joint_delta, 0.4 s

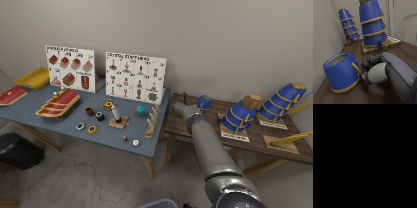R joints 78 21 37 31 70 84 20, 578 -457 26, 47 -77 -44, -86 -52 0, 1, tips 13 32 103, 19 46 105, 6 46 105, -8 34 50. Torso joints 714. Base. Head -15 46. Camera 129 -23 628, 67 -18 -72, -26 -97 0

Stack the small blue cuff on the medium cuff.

R550527493579492520520499t506537475i496479489m498481488r500501498 B500500500
